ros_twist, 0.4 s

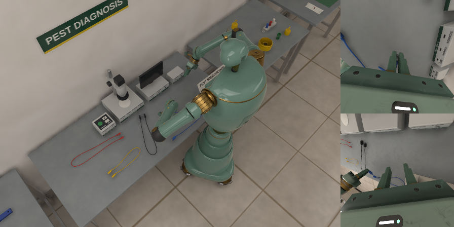R 438 -60 208, 7 49 -87, 24 -85 -46, 34. L 312 239 112, 27 -13 -96, 85 -43 30, 7. Base. Camera -465 962 1854, 38 -36 -85, -68 -73 0

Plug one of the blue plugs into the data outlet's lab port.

right_twist: {linear: {x: -0.055, y: 0.145, z: 0.048}, angular: {x: 0.59, y: 0.11, z: 0.25}}
right_gripper: {position: 0.034}
left_twist: {linear: {x: 0.121, y: -0.174, z: 0.094}, angular: {x: -0.30, y: -0.39, z: -0.68}}
left_gripper: {position: 0.000}
cmd_vel: {linear: {x: 0.000, y: 0.000}, angular: {z: 0.000}}
